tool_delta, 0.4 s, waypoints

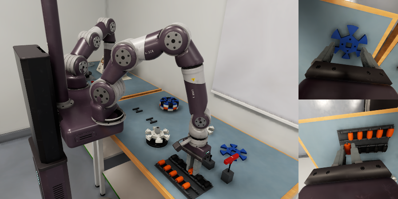R 190 566 635, 0 100 -1, -64 1 77, 20. L -236 621 1284, 0 100 0, -57 0 82, 80. Base. Camera 669, 2 41 91, 100 -4 0

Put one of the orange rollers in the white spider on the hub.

R425638455499499448480 L500501500500500500500 B500500500
